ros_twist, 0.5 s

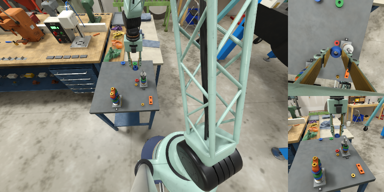R 694 248 217, 1 2 -100, 0 -100 -2, 48. Camera 47 206 793, 51 -3 -86, -5 -100 0

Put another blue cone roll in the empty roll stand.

twist: {linear: {x: 0.005, y: -0.122, z: -0.002}, angular: {x: 0.00, y: 0.00, z: 0.00}}
gripper: {position: 0.046}
